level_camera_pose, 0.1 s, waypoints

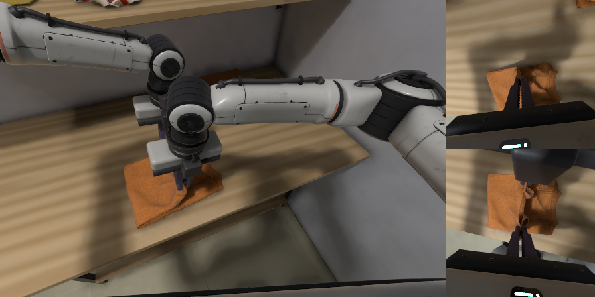R -100 422 224, -21 98 5, 90 17 41, 6. L -159 422 343, -20 98 0, 89 18 41, 6. Base. Head -3 52. Camera 1295, 0 78 62, 100 0 0
R475605306479598505590517541006 L460606336480598500589518541006 B500500500 E500500

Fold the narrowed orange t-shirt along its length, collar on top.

R480608309480598507590516541007 L465608338483598505590514541007 E502501
